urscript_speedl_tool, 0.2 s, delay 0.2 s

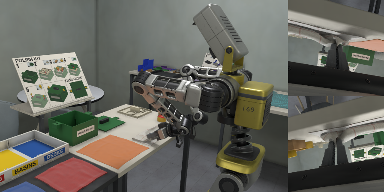R 159 574 1422, -73 47 50, -57 0 -82, 7. L 56 575 1294, -73 47 50, -56 0 -83, 3. Base. Camera 610, 1 27 96, 100 -4 0

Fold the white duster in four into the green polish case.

speedl(in_tool([0.000, 0.000, 0.000, 0.00, 0.00, 0.00]), a=5) # right
rq_move(243) # right
speedl(in_tool([-0.004, 0.000, -0.002, 0.00, 0.00, 0.00]), a=5) # left
rq_move(245) # left
set_base([0.000, 0.000, 0.00])
